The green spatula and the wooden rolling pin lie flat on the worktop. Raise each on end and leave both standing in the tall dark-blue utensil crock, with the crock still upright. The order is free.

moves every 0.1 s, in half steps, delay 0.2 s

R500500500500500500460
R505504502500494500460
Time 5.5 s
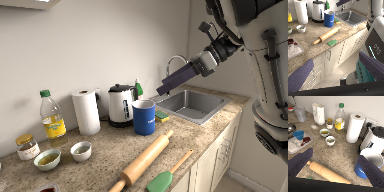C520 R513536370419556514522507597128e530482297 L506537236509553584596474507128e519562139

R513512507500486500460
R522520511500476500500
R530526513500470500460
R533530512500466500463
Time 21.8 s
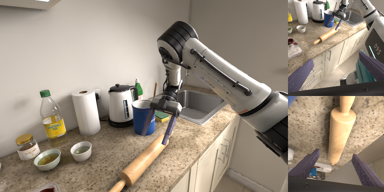C520 R504594372459572444581500441091e521501351 L506537236508553584596474507128e519562139

R484550479
R483552477e488516504
R486548478e491516505
R488542482
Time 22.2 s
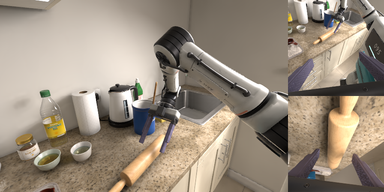C520 R502602369459572444581500441091e519503351 L506537236509553584596474507128e519562139

R488532486
R493522490
R497512495
hold
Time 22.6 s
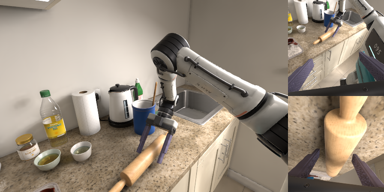C520 R499610365459572444581500441091e517507352 L506537236508553584596474507128e519562139

hold
hold
R500498500502500499460
R500498500500500500460
R500500500500500500460
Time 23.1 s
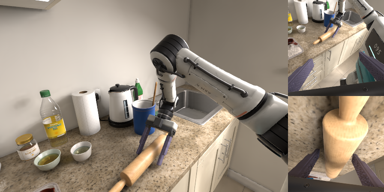C520 R499611364459572444581500441091e516508352 L506537236508553584596474507128e519562139

hold
R500500500500500500460
R500500500500500500460
R500500500500500500490
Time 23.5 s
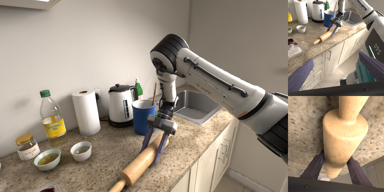C520 R499611364459572444581500441055e516508352 L506537236509553584596474507128e519562139

R500500500500500500490
R500500500500500500490
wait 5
R502478499501500502500
R503452501502500504500
R504426500505498509500
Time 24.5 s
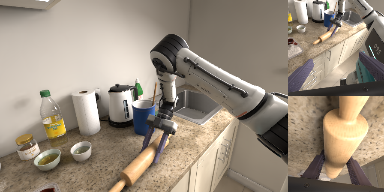C520 R499611364459572444581500441055e516508352 L506537236509553584596474507128e519562139

R508410502510494515500
R514400509516492521500
R515394515519492526500
R516396521521492527500
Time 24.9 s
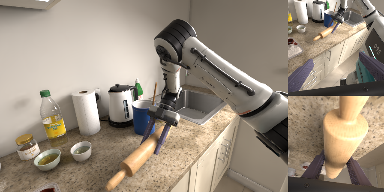C520 R500597365456573448581508442055e520498345 L506537236509553584596474507128e519562139

R512400527523492526500e552446470
R508404536525490525500e551454477
R508408544527490524500e548462483
R506412549528490523500e546468489
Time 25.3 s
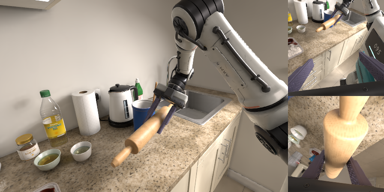C520 R503575370445571457581533451055e530485338 L506537236509553584596474506128e519562139

R506414554527492522500
R503416557529492521500
R502418558531492520500
R501420561532492517500e517494502
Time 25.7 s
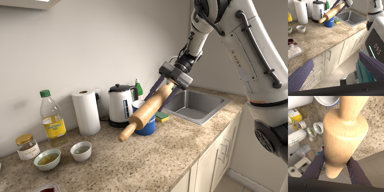C520 R504558379437569466577553464055e539478335 L506537236509553584596474506128e520562139

R500424564533492514500e504500507
R498428564533490512500
R498430567535490511500
R499432566535490511500
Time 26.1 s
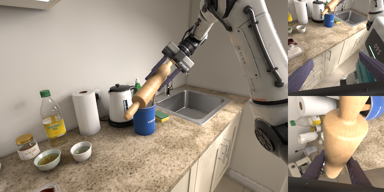C520 R505539394429567479570570487055e543476335 L506537236509553584596474507128e520562139

R498436567534492509500
R495440566535492506500
R495444566536492503500e495514525
R494450565538490502500e490516528
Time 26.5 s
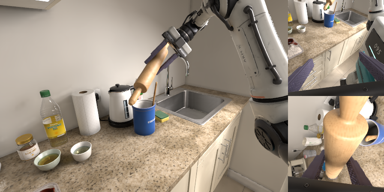C520 R505526406426567489566574509055e547476340 L506537236508553584596474507128e520562139

R493460563536490499500e500514530
R492474561535490497500
R492490557534492495500
R489512547530492493500
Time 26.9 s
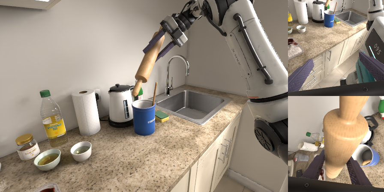C520 R503514423426568503564568537055e547479346 L506537236508553584596474507128e520562139

R488534536525492491500
R490546528519494492500
R493544517511496494500
R499524507505498497500
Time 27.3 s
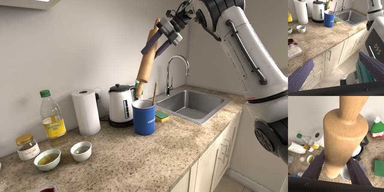C520 R500517434430570514564553555055e545482350 L506537236508553584596474507128e519562139

hold
R501494497500500500500
hold
R500500500500498500500
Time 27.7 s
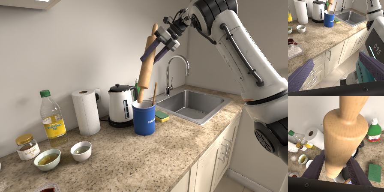C520 R499524436431571517564548559055e542483350 L506537236509553584596474507128e519562139

R501512506505496497500
R501528511511494494500
R496552505511492492500
R490570494510492493500
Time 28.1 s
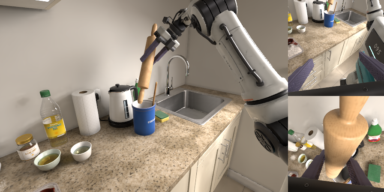C520 R499525437432572517564546561055e542484351 L506537236508553584596474507128e519562139

R489576488506496494500
R491574487502500495500
R495570491500500496500
R498564496
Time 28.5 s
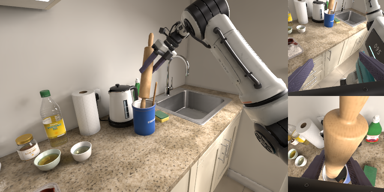C520 R497540437435574519563538567055e536486349 L506537236509553584596474507128e519562139

R497556499
R499546498499502498500
R500538496
R499530494
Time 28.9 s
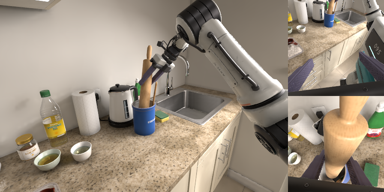C520 R496554436437575519564537567055e532489349 L506537236508553584596474507128e519562139

R500524496
R500516496
R501508497
hold
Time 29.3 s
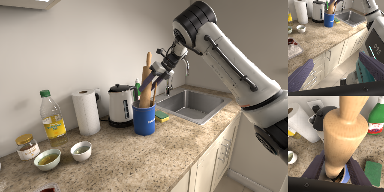C520 R496562435437575520565536567055e531491350 L506537236508553584596474507128e519562139

R502496499
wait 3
R501494497
hold
hold
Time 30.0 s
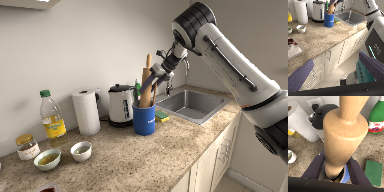C520 R496564435438576520565536567055e530491350 L506537236509553584596474507128e519562139

hold
R500498500500500500530
hold
hold
hold
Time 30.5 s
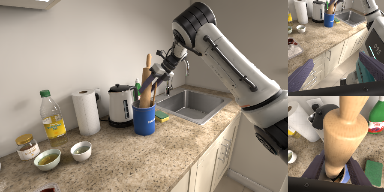C520 R496564435438576520565536567055e530491350 L506537236509553584596474507128e519562139

R504500498
R502502499
hold
R502500499
R502498499
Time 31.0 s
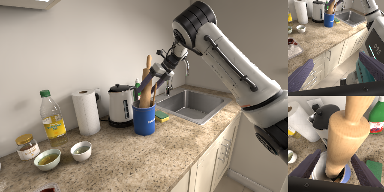C520 R496563435437575520565536567085e530491350 L506537236509553584596474507128e519562139

R504496498
R510488497e512488496
R518474495
R528454492498504501500
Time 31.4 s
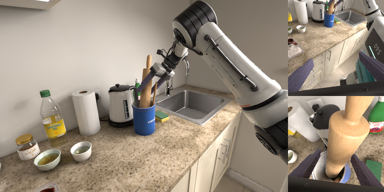C520 R497563435438576520565536567085e531490350 L506537236509553584596474507128e519562139

R535434488496510500500
R533416489494516501500
R527402490491524500500
R530410484492524502500
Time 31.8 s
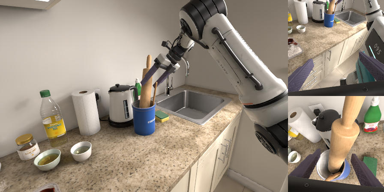C520 R503551433438576522568538562085e534486346 L506537236509553584596474507128e520562139

R541434471497516506500
R554478464501504511500
R558528464507488510500
R550560471511478508500e520494512
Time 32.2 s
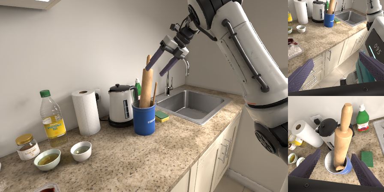C520 R511534428439574528575543551085e536481337 L506537236509553584596474507128e520562139

R539566479511478503500e503508528
R529558487508482502500e493516533
R522548490505486502500e495516532
R515534494504492500500e500510521
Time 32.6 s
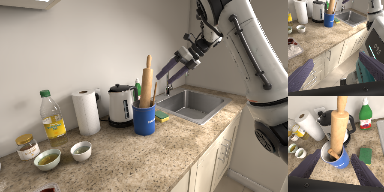C520 R521546422432569524565542564085e540479338 L506537236509553584596474507128e520562139

Re500502509
hold
hold
hold
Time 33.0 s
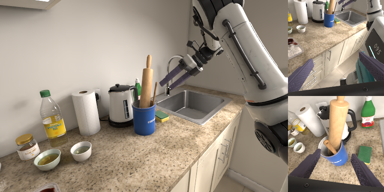C520 R524551421430568522561541568085e540480342 L506537236509553584596474507128e519562139

hold
R500500500
R501502502
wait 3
R510490490501500502500
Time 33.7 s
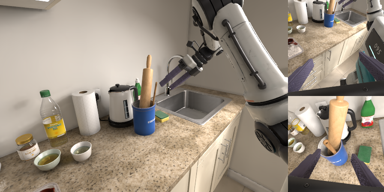C520 R524552421430568522561540568085e540481343 L506537236509553584596474507128e520562139

R524482481500500504500
R532478471501500506500e500498491
R538476468e493500490
R533476469502498504500e505494488
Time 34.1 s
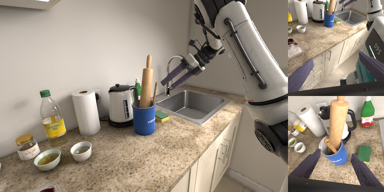C520 R526550419429567523561541568085e541479341 L506537236509553584596474507128e520562139

R531476470501498506500
R530480475
R522484481501500502500
R510492490501500502500
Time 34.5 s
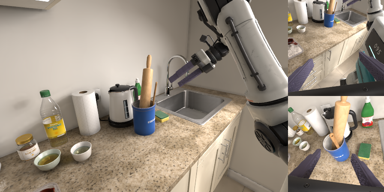C520 R534545413427564523559543569085e542478339 L506537236509553584596474507128e519562139

hold
hold
hold
R500500500
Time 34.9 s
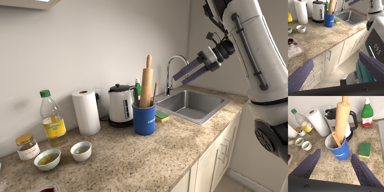C520 R537542410426563524558543569085e544477337 L506537236509553584596474507128e519562139

hold
hold
hold
hold
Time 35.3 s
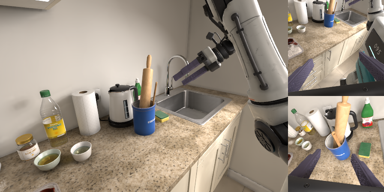C520 R537542410426563524558543569085e544477337 L506537236509553584596474507128e519562139

hold
hold
hold
hold
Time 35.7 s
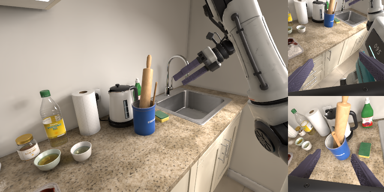C520 R537542410426563524558543569085e544477337 L506537236509553584596474507128e519562139

done
